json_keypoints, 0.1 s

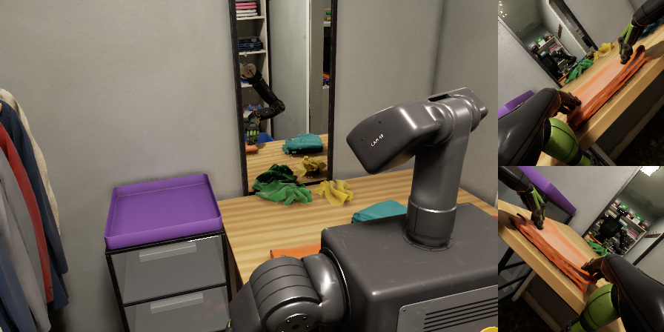R 470 -99 800, 47 17 -86, 81 30 50, 96, tips 15 -9 124, 20 103 125, 4 103 125, -13 102 122, -28 102 104. L 472 86 801, 47 -17 -86, -81 30 -50, 96, tips 15 9 124, 21 -103 125, 4 -103 125, -13 -102 122, -27 -100 104. Base. Camera -396 346 1580, 90 -17 -40, -22 -97 -6
{"right": {"points": [413.1, -119.4, 903.5, 422.5, -115.7, 770.6, 516.8, -81.5, 828.9], "thumb": [14.7, -9.1, 124.0], "index": [20.5, 103.1, 124.7], "middle": [3.7, 102.9, 124.9], "ring": [-13.0, 102.4, 121.7], "little": [-27.7, 101.8, 103.7]}, "left": {"points": [415.5, 106.5, 904.6, 425.3, 102.9, 771.8, 519.4, 68.7, 830.3], "thumb": [14.6, 9.0, 124.0], "index": [21.1, -102.8, 124.9], "middle": [4.3, -103.0, 125.0], "ring": [-13.0, -102.3, 121.7], "little": [-27.5, -100.3, 104.5]}, "base": [0.0, 0.0, 0.000]}

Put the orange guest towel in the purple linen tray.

{"right": {"points": [395.3, -121.3, 890.2, 419.4, -112.6, 759.8, 505.7, -81.2, 828.0], "thumb": [14.7, -8.1, 124.0], "index": [20.5, 100.1, 125.7], "middle": [4.7, 100.9, 125.9], "ring": [-13.0, 101.4, 121.7], "little": [-27.7, 100.8, 103.7]}, "left": {"points": [397.2, 108.9, 891.6, 421.3, 100.1, 761.2, 507.4, 68.8, 829.1], "thumb": [14.7, 7.0, 125.0], "index": [21.1, -101.1, 125.2], "middle": [4.7, -101.5, 125.9], "ring": [-12.0, -99.3, 121.7], "little": [-27.5, -99.3, 105.5]}}
